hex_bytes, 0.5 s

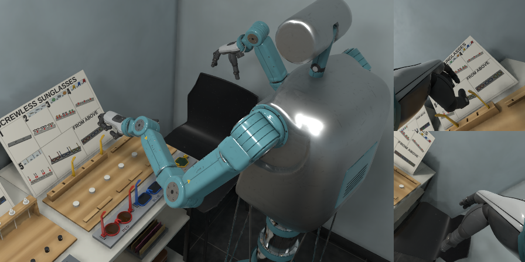R 172 955 1481, 0 100 0, -72 0 69, 96, tips 15 -12 123, 21 106 124, 4 106 125. L -251 1089 1247, -41 87 27, 75 49 -44, 9, tips 18 -29 106, 18 -64 108, 6 -43 74. Base. Camera 1264, 4 65 76, 100 -7 0

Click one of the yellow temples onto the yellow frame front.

8008008008008008000008008008008008008008008008007F57FD92C7F57FC80CE6D800800800800800800800800800800800800
